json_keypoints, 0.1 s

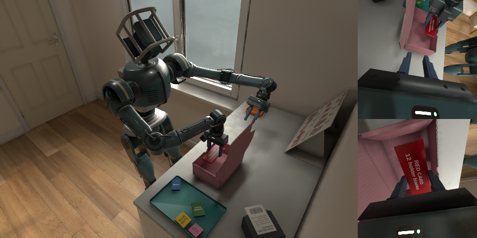R 481 -1 112, 0 -2 -100, -100 -2 0, 55. L 547 219 213, -7 -70 -71, -99 -2 12, 30. Base. Camera 905 -724 920, -55 60 -59, 76 65 -4
{"right": {"points": [481.7, 1.2, 232.3, 518.8, 0.1, 112.3, 444.1, -1.4, 112.4]}, "left": {"points": [555.7, 303.8, 298.1, 522.4, 218.9, 216.2, 572.3, 219.8, 210.3]}, "base": [0.0, 0.0, 0.000]}

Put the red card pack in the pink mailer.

{"right": {"points": [483.0, 14.6, 229.0, 515.8, 14.0, 109.1, 451.0, 12.4, 108.9]}, "left": {"points": [555.7, 303.8, 298.9, 522.4, 218.8, 217.1, 572.3, 219.7, 211.2]}, "base": [-0.1, 0.2, 0.000]}
